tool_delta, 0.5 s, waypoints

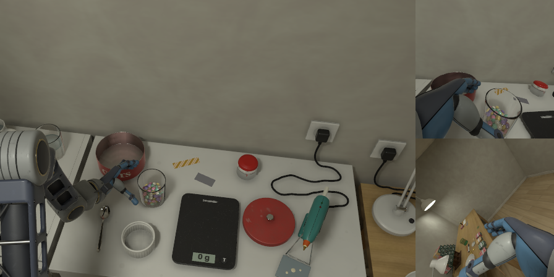R 118 729 14, 67 1 74, 70 32 -64, 81, tips 13 -10 103, 18 89 104, 3 90 105, -11 90 102. L -142 1034 683, 84 53 9, 11 0 -99, 81, tips 13 26 94, 17 -103 95, 3 -104 96, -10 -104 94. Camera 1125, 4 77 63, 100 -5 0

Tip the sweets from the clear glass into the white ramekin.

R500500500 L500501541t500487509i500512508m500512508r500511507
